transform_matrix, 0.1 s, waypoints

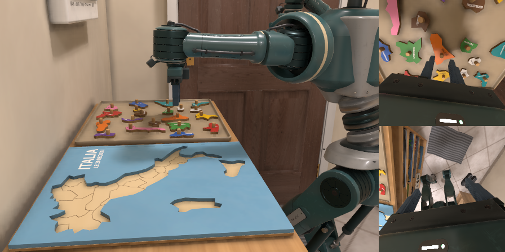R 331 -120 241, 0 0 -100, 0 -100 0, 110. L 445 324 75, 0 0 -100, 77 -64 0, 34. Base. Camera -531 973 375, 77 -55 -32, -59 -81 0
right matrix: 1.000 0.000 0.000 0.331 0.000 -1.000 0.000 -0.120 0.000 0.000 -1.000 0.241; gripper: 0.110
left matrix: 0.638 0.770 0.001 0.445 0.770 -0.638 -0.003 0.324 -0.002 0.003 -1.000 0.075; gripper: 0.034
base: 0.000 0.000 0.000

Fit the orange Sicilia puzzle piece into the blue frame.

left matrix: 0.640 0.768 -0.001 0.445 0.768 -0.640 -0.001 0.323 -0.001 0.000 -1.000 0.035; gripper: 0.029
